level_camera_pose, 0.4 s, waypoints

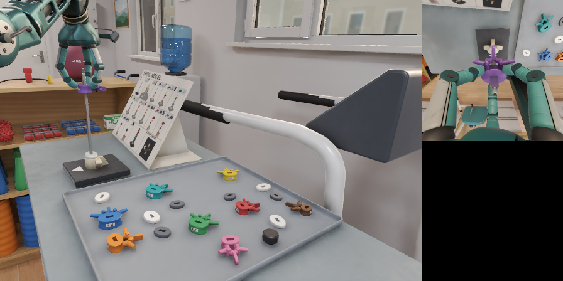R -335 106 782, 0 100 0, 11 0 -99, 37, tips 0 -26 152, 26 15 152, -21 12 152. Base. Camera 1231, 1 31 95, 100 -4 0
R416527446500600500511500401037t500500500i500500500m500500500 B500500500

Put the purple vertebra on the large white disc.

R416532446500600500511500401022t500501500i496499499m506499499
